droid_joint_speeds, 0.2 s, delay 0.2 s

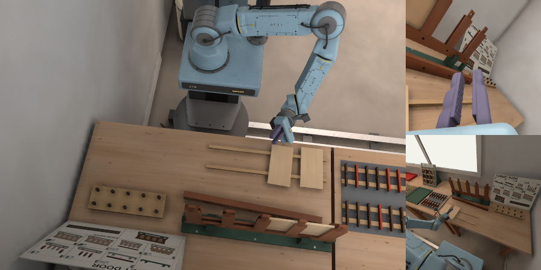R joints -87 67 -30 121 -108 94 -80, 411 268 152, 86 -43 27, -46 -44 77, 13. Torso joints 591. Base. Camera 939 123 1287, -40 -8 -91, -14 99 -2

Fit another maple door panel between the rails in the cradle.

[-0.12, -0.05, 0.09, 0.18, -0.25, -0.27, -0.23, 0.82, 0.000, 0.000, 0.000, 0.00]
